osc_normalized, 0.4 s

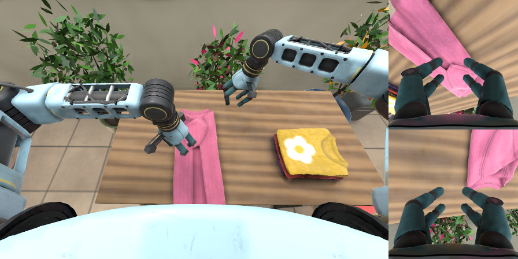R 520 -153 108, -1 19 -98, -4 98 19, 32, tips 19 -24 131, 19 24 131, -19 24 132, -19 -24 132. L 330 49 106, 1 -12 -99, 63 77 -9, 37, tips 19 26 131, 19 -27 131, -19 -26 131, -19 28 131. Base. Head 0 60. Camera 120 0 571, 49 0 -87, 0 -100 0

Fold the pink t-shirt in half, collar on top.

[0.000, 0.035, -0.034, 0.032, 0.084, -0.412, 0.43, 0.000, 0.000, 0.000, 0.000, 0.000, 0.000, 0.000, 0.000, 0.000, 0.000, 0.000, 0.000, 0.224, 0.068, -0.058, -0.043, -0.027, -0.237, 0.49, 0.000, -0.013, -0.003, 0.000, 0.015, -0.003, 0.000, 0.013, -0.003, 0.000, -0.018, -0.003, 0.000, 0.000, 0.000, 0.000, 0.000]
